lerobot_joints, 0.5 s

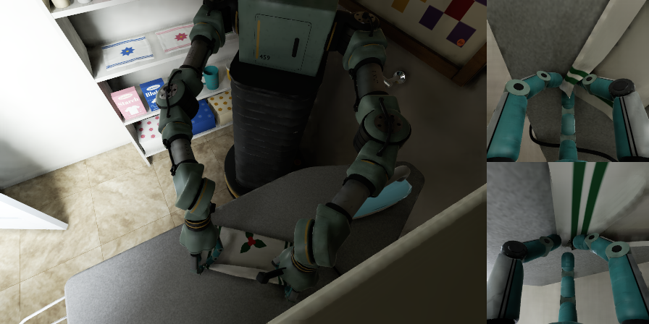R joints 79 3 -75 45 -142 80 133, 741 -27 900, 43 11 -90, 35 90 28, 18, tips 0 -18 146, 14 8 146, -14 8 146. L joints 88 17 -97 43 -116 86 -113, 716 202 900, 21 0 -98, -41 -91 -9, 18, tips 0 19 146, 15 -8 146, -14 -8 146. Torso joints 355. Camera 802 107 1569, -50 -16 -85, -31 95 0
{"right_j1.pos": 79.0, "right_j2.pos": 3.4, "right_j3.pos": -75.4, "right_j4.pos": 44.6, "right_j5.pos": -142.1, "right_j6.pos": 80.3, "right_j7.pos": 132.9, "right_grip.pos": 13, "right_thumb_x.pos": 0.0, "right_thumb_y.pos": -18.2, "right_thumb_z.pos": 146.4, "right_index_x.pos": 14.4, "right_index_y.pos": 8.2, "right_index_z.pos": 145.6, "right_middle_x.pos": -14.3, "right_middle_y.pos": 8.2, "right_middle_z.pos": 145.6, "left_j1.pos": 88.2, "left_j2.pos": 17.1, "left_j3.pos": -97.0, "left_j4.pos": 43.0, "left_j5.pos": -116.2, "left_j6.pos": 85.9, "left_j7.pos": -112.6, "left_grip.pos": 13, "left_thumb_x.pos": 0.0, "left_thumb_y.pos": 18.5, "left_thumb_z.pos": 146.3, "left_index_x.pos": 14.5, "left_index_y.pos": -8.4, "left_index_z.pos": 145.5, "left_middle_x.pos": -13.9, "left_middle_y.pos": -7.7, "left_middle_z.pos": 145.7, "t1.pos": 354.8}

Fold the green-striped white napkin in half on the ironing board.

{"right_j1.pos": 80.0, "right_j2.pos": 3.7, "right_j3.pos": -75.5, "right_j4.pos": 45.4, "right_j5.pos": -141.9, "right_j6.pos": 81.4, "right_j7.pos": 132.8, "right_grip.pos": 20, "right_thumb_x.pos": 0.0, "right_thumb_y.pos": -22.5, "right_thumb_z.pos": 146.8, "right_index_x.pos": 19.4, "right_index_y.pos": 11.2, "right_index_z.pos": 146.6, "right_middle_x.pos": -19.9, "right_middle_y.pos": 12.0, "right_middle_z.pos": 146.8, "left_j1.pos": 89.2, "left_j2.pos": 17.4, "left_j3.pos": -97.2, "left_j4.pos": 43.8, "left_j5.pos": -116.2, "left_j6.pos": 86.9, "left_j7.pos": -112.6, "left_grip.pos": 20, "left_thumb_x.pos": 0.0, "left_thumb_y.pos": 22.5, "left_thumb_z.pos": 146.3, "left_index_x.pos": 20.3, "left_index_y.pos": -12.1, "left_index_z.pos": 146.8, "left_middle_x.pos": -19.0, "left_middle_y.pos": -11.2, "left_middle_z.pos": 146.2, "t1.pos": 354.8}
